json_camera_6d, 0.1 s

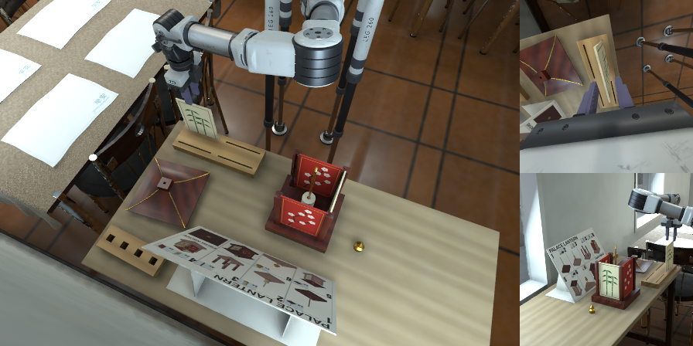R -197 -225 947, 3 48 87, 39 -81 44, 30. Base. Camera 929, -3 -48 -88
{"arm": {"position": [-0.197, -0.225, 0.947], "rotation": [-0.919, -0.333, 0.213, 0.394, -0.809, 0.436], "gripper": 0.030}, "base": [0.000, 0.000, 0.000]}

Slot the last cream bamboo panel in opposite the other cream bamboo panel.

{"arm": {"position": [-0.198, -0.223, 0.949], "rotation": [-0.919, -0.335, 0.210, 0.395, -0.808, 0.437], "gripper": 0.030}, "base": [0.000, 0.000, 0.000]}
